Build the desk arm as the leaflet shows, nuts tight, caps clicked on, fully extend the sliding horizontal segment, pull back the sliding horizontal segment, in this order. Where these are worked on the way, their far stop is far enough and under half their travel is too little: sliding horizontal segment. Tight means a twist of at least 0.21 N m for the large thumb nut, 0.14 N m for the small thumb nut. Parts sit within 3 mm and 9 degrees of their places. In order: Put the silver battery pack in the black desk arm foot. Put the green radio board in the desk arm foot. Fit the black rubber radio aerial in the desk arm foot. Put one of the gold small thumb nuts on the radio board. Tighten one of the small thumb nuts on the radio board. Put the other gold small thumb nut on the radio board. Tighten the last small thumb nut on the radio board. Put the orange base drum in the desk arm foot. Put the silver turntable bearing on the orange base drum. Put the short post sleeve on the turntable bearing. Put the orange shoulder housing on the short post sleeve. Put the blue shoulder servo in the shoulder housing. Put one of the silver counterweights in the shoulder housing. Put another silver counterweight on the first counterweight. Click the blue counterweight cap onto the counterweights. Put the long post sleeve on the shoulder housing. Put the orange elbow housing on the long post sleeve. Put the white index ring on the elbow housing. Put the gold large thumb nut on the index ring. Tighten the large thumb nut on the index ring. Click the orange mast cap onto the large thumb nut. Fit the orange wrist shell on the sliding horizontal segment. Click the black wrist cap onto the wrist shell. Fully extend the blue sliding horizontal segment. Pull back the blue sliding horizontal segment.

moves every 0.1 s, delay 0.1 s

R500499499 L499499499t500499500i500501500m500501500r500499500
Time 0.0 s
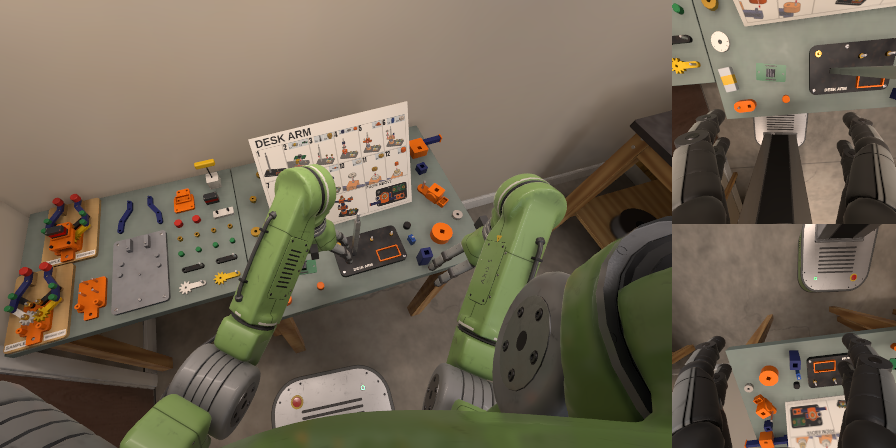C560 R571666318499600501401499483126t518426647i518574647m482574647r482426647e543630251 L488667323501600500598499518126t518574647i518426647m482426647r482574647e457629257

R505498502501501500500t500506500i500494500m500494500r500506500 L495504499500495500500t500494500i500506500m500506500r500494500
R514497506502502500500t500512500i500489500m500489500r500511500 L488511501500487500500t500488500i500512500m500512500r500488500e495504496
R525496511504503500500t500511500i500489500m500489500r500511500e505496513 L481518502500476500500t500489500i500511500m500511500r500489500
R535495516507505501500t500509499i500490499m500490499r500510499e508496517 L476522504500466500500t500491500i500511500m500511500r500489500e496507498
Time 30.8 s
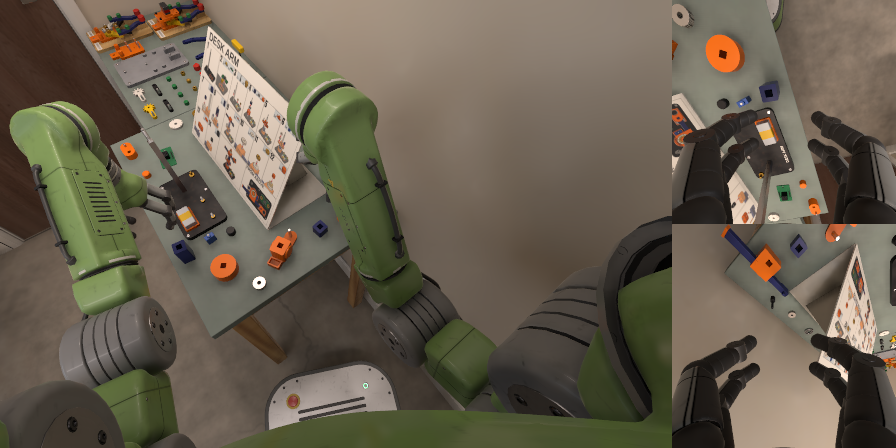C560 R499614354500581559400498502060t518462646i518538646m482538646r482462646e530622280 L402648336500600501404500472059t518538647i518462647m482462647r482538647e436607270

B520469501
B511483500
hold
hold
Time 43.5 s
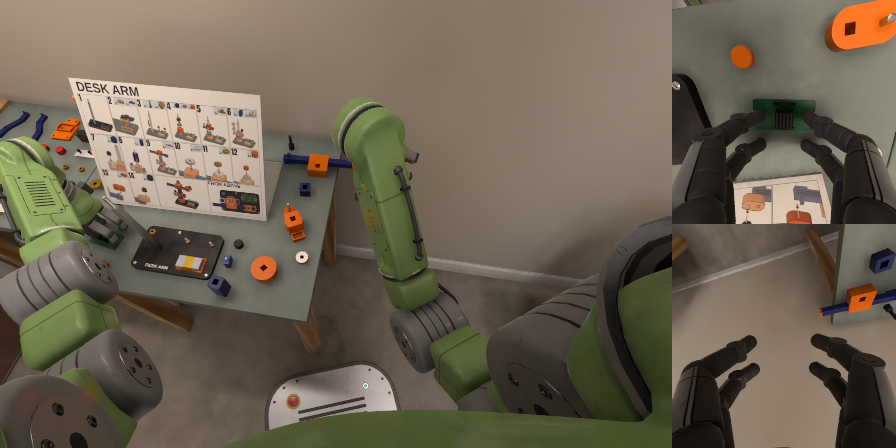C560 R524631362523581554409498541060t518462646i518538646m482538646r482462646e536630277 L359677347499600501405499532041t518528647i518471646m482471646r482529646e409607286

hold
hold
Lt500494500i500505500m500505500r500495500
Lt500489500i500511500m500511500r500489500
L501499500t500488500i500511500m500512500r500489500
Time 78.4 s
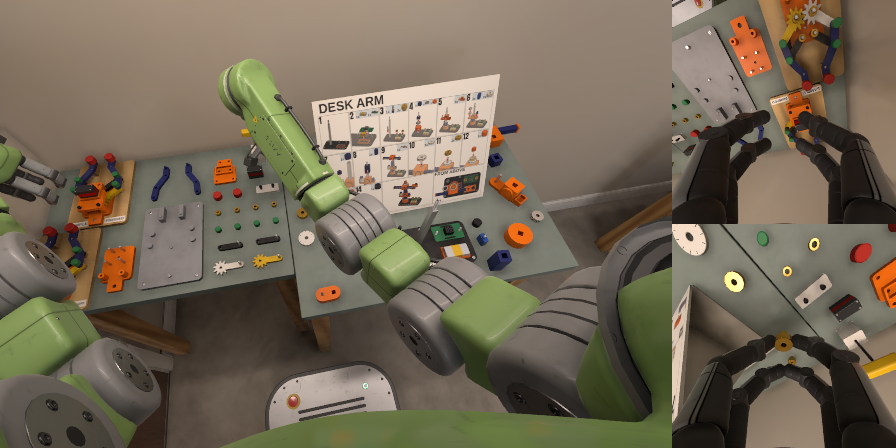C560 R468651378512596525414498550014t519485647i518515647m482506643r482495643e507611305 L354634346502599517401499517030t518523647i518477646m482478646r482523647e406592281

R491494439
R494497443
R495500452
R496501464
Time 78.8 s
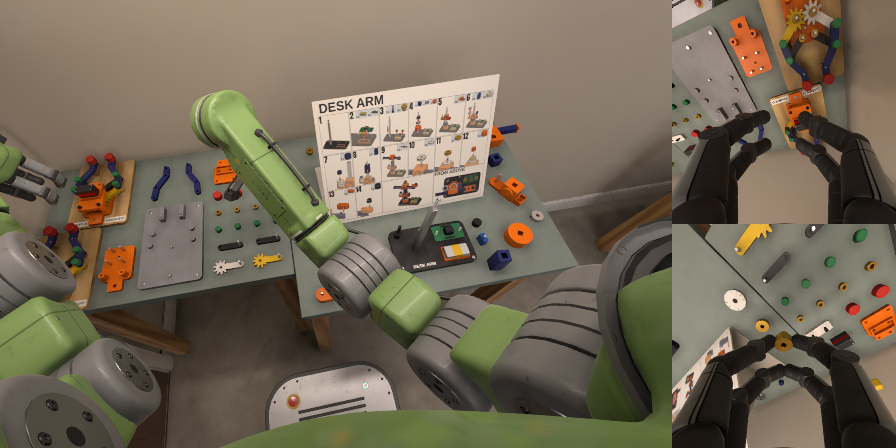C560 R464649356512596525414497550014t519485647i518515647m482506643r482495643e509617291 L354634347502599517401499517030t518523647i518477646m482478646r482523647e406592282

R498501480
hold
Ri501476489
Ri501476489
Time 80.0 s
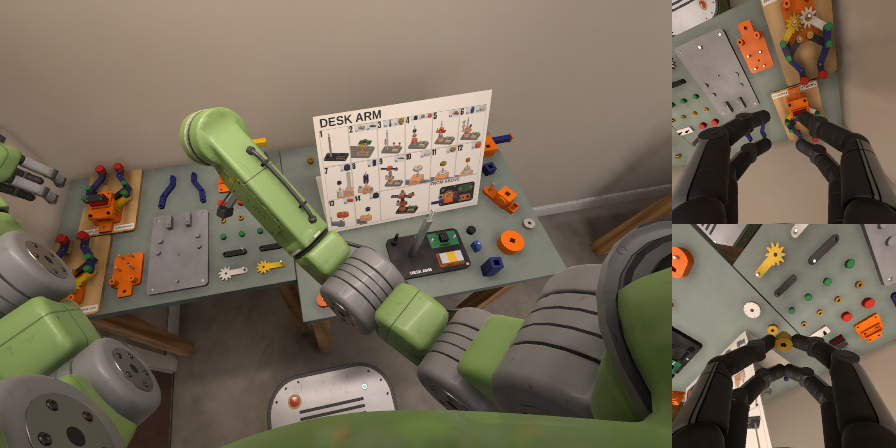C560 R464649350512596524414499551014t519485647i518515647m482506643r482495643e510617288 L354633347502599517401499517030t518523647i518477646m482478646r482523647e406592282

Ri502476489e500493501
Ri502476489
Ri502476489
Ri502476489
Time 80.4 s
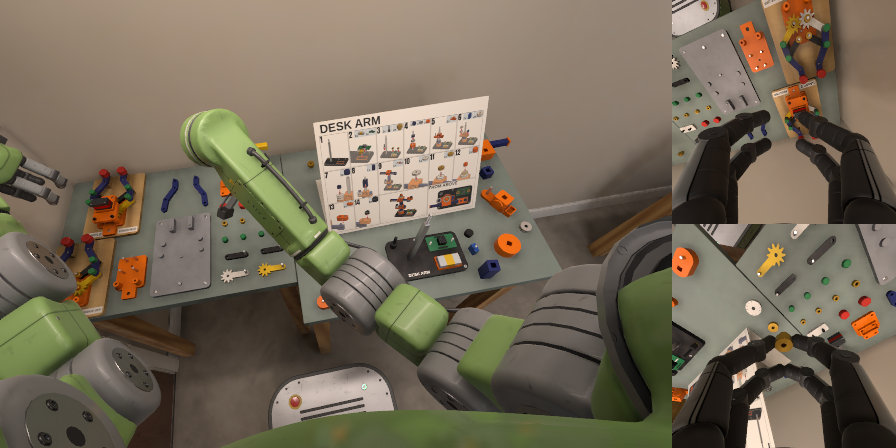C560 R464650350513596524414499551014t518485647i518515647m482506643r482495643e510617288 L354634347502599517401499517030t518523647i518477646m482478646r482523647e406592282

Ri502476489 L502498499
R503497502500498500500i502476489
R507493510501492500500i502476489
R514488519501483501500i502476489
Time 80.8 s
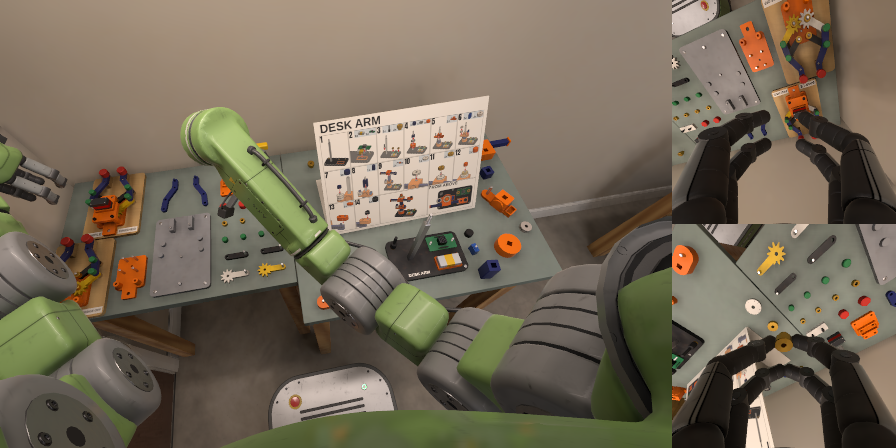C560 R465648352512596525412499547014t518485647i518515647m482506643r482495643e510616289 L354634347502599517401499517030t518523647i518477646m482478646r482523647e406592282

R525486523500472501500i502476489
R535487521500463500500i502476489
R540490513500458500500i502476489
R541495505500457500500i502476489
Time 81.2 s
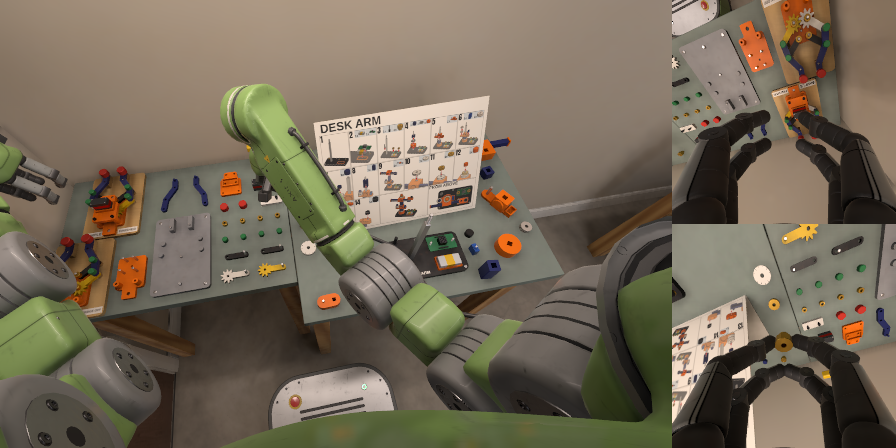C560 R476644360498596527400498501014t518485647i518515647m482506643r482495643e520618289 L354634347502599517401499517030t518523647i518477646m482478646r482523647e406592281

R541497500500456500500i502476489
R540499499501456499500i502476489
R538499499500456499500i502476489
R538500499500456500500i502476489
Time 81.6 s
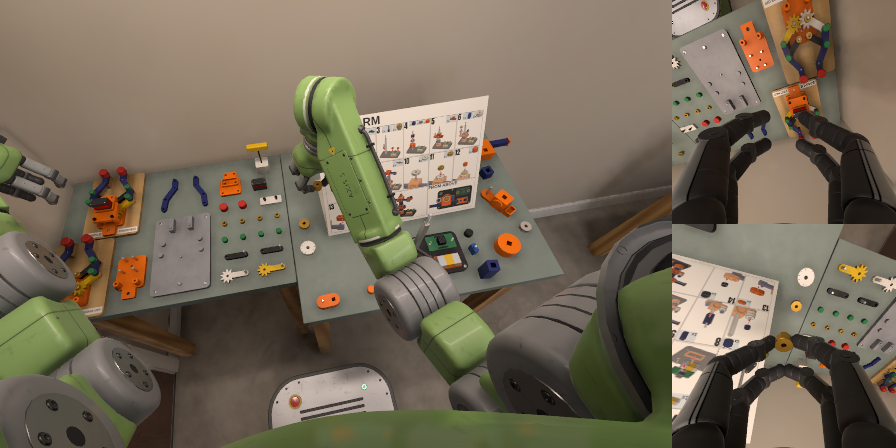C560 R492643361483596521418498442014t518485647i518515647m482506643r482495643e531619286 L354634347502599517401499517030t518523647i518477646m482478646r482523647e405592282

R538500498500456500500i502476489
R536501498500459500500i502476489
R530500498500466499500i502476489
R524499499500474499500i502476489
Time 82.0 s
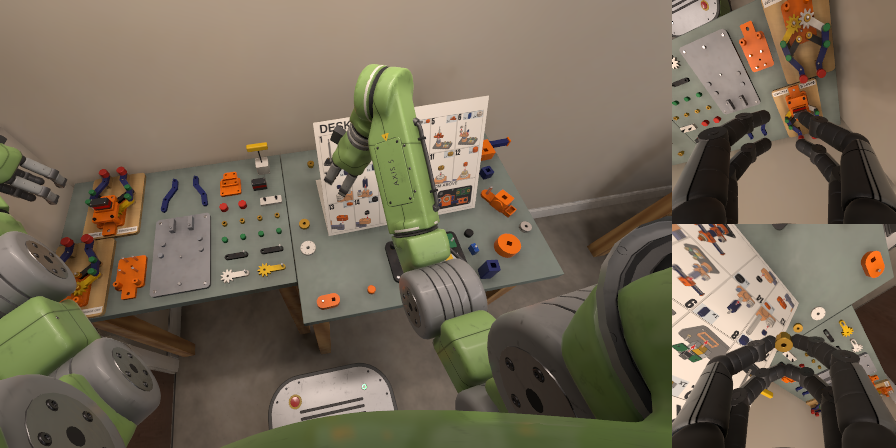C560 R505644360473596509462498407014t518485647i518515647m482506643r482495643e538615286 L354634347502599517401499517030t518523647i518477646m482478646r482523647e405592282

R522499498500477500500i502476489
R522499498500478500500i502476490
R524499497500478500500i502476490
R525499497500478499500i502476489
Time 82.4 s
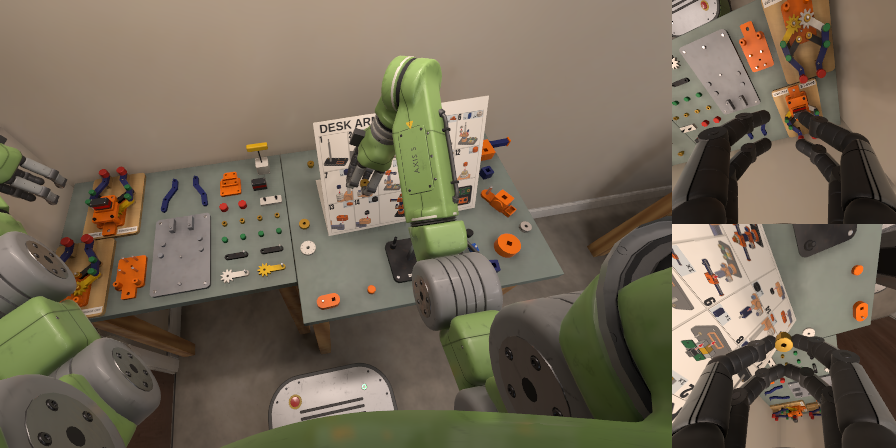C560 R514643359472596500493498400014t518485647i518516647m482506643r482495643e541610287 L354634347502599517401499517030t518523647i518477646m482478646r482523647e405592282

R525499497500478499500i502476489
R529500497500479500500i502476489
R541500496500480500500i501476489e511490505
R553501494500483500500i501476489e515495504
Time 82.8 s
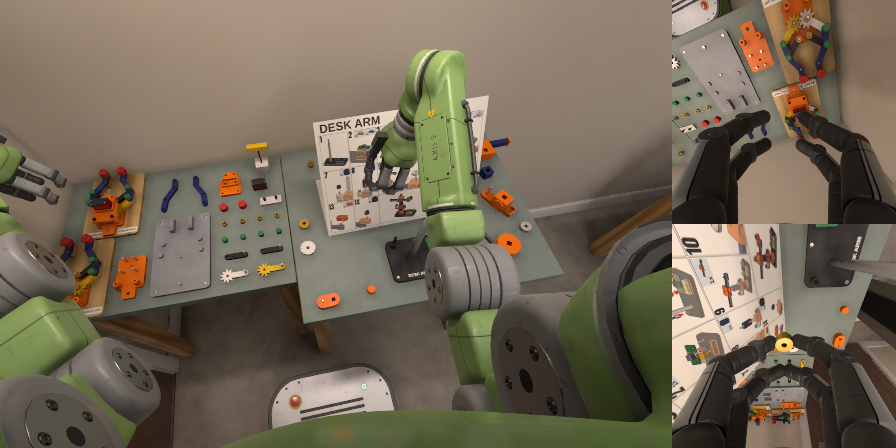C560 R527644358474596491523498403014t518485647i518516647m482506643r482495643e545604288 L354634347502599517401499517030t518523647i518477646m482478646r482523647e405592282

R559505492500490500500i501476489
R558513490t501516493i501476489
R550526486i501476489
R538538483i501476489
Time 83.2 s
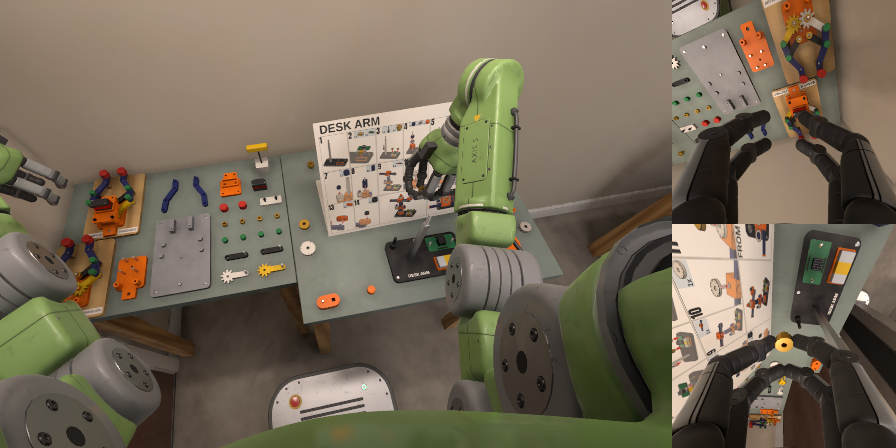C560 R549649354474596489532498405014t518485647i518516647m482506643r482495643e551605285 L354634347502599517401499517030t518523647i518477646m482478646r482523647e405592282

R524548481t500516493i501476489
R514552480i501476489
R509552481i501476489
R506547483i502476489
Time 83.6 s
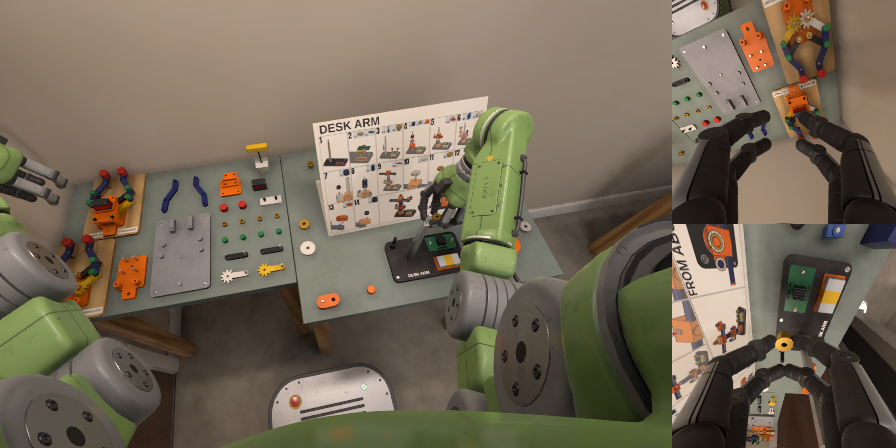C560 R556670347474596489532497405014t518485647i518516647m482506643r482495643e552617279 L354634347502599517401499517030t518523647i518477646m482478646r482523647e405592282

R504538487i502476489
R502528490i502476489
R501514495i502476489
Ri502476489
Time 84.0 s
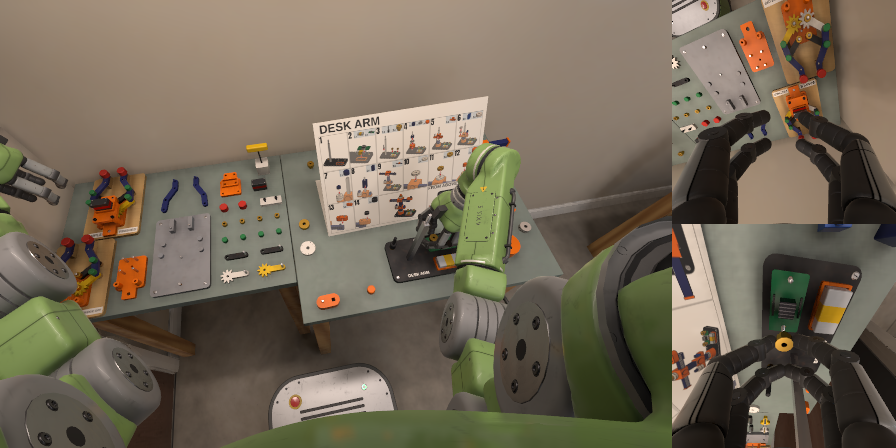C560 R557682343474596489532497405014t518485647i518516647m482506643r482495643e551623275 L354634347502599517401499517030t518523647i518477646m482478646r482523647e405592282

Ri502476489
Ri502476489
Ri502476489
Ri502476489
R501500499i502476489
Ri502476489
Ri502476489
Ri502476489
Ri502476489
Ri502476489
R501499500500500501500i502476489
R501500501500500502500i502475489
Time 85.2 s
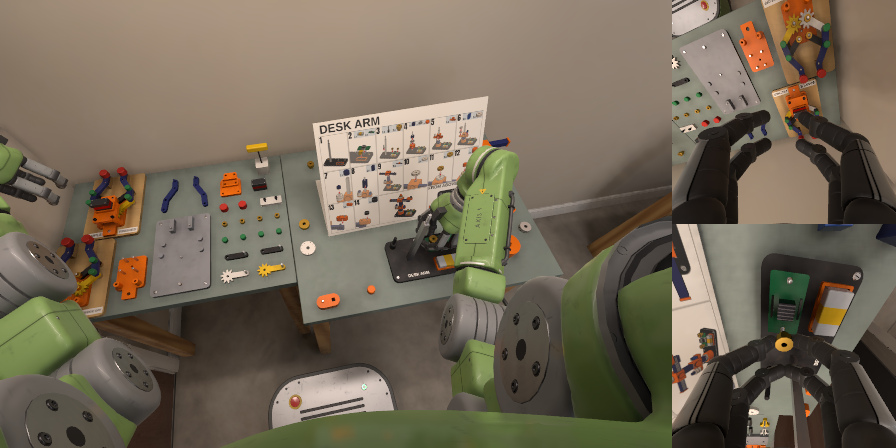C560 R557682343474596489532498405014t518485647i518516647m482506643r482495643e551623275 L354634347502599517401499517030t518523647i518477646m482478646r482523647e405592282

R500501501500500502500i502475489
R500504500i502475489
R500504500i502476489
R501505499i503476488
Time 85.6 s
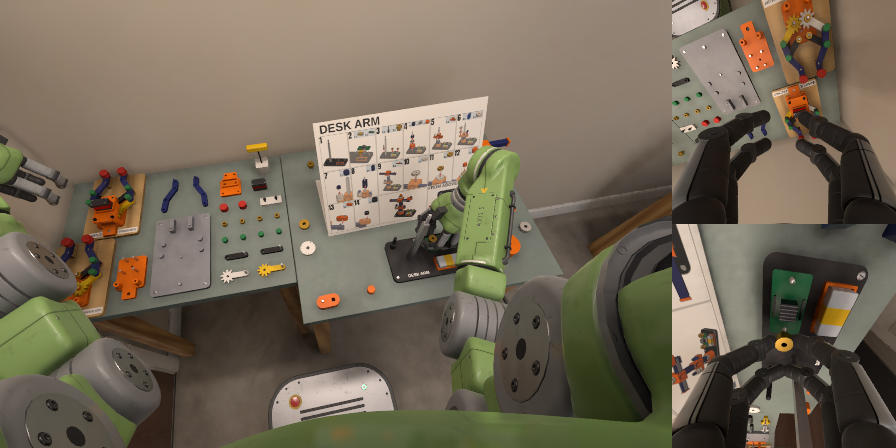C560 R557683344472595489532498405014t518485647i518516647m482506643r482495643e552624276 L354634347502599517401499517030t518523647i518477646m482478646r482523647e405592282

R501505499i503475489
R501506499i503476489
R500503499i503476489
Ri503476489
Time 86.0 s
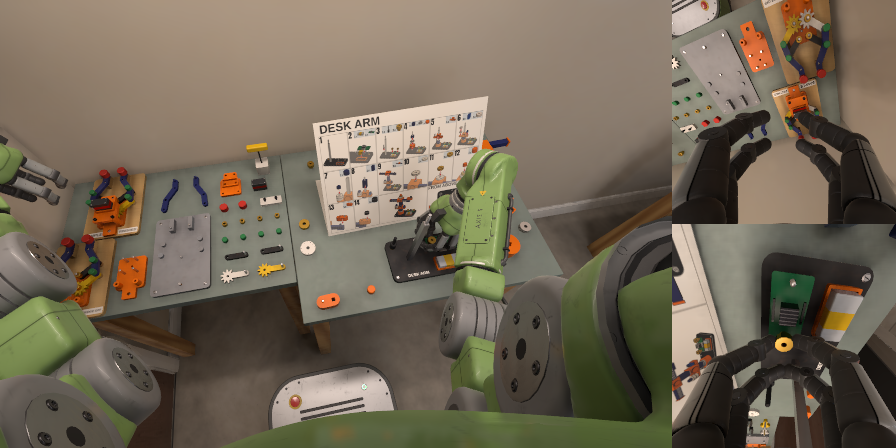C560 R557685344472595489532498405014t518485647i518516647m482506643r482495643e552625276 L354634347502599517401499517030t518523647i518477646m482478646r482523647e405592282

Ri503475489
Ri503476489
Ri503476489
Ri503475489
Ri503475489
R501500500i503475488
Ri503475488
R500499500i503475488
Ri503475488
Ri503475488
R501499501501505501500t500514494i503477490m500490495r500510495
